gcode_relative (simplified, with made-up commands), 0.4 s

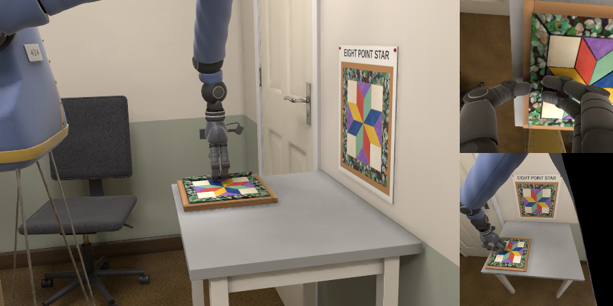R 589 205 27, 0 0 -100, 10 -100 0, 18, tips 0 -21 159, 15 20 160, -15 20 160. Base. Camera 536 -1298 446, 6 97 -22, 100 -7 -4

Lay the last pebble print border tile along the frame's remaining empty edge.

G91 G1 X-0.1 Y-1.5 Z-2.9 A0.0 B0.0 C0.0 S2.9
